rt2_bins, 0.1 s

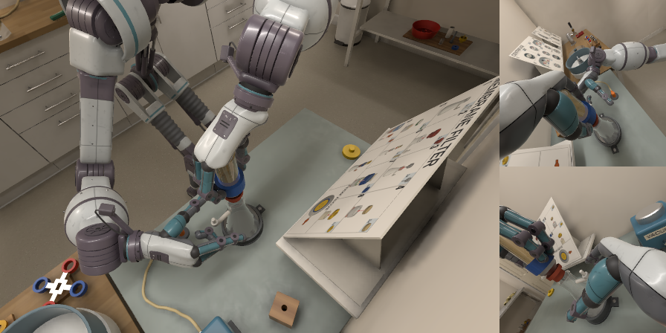R 607 -472 961, 25 93 -26, 97 -26 1, 82, tips 21 -13 152, 22 124 154, 9 54 93. L 616 -418 1072, 0 0 -100, 20 98 0, 52, tips 22 -22 153, 30 -94 154, 6 -94 155. Camera 848 -641 1525, -37 47 -80, 86 51 -9

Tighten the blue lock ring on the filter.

0 128 128 128 128 128 128 78 128 128 128 128 128 128 128 128 128 128 128 128 128 128 128 176 128 128 128 128 128 128 128 128 128
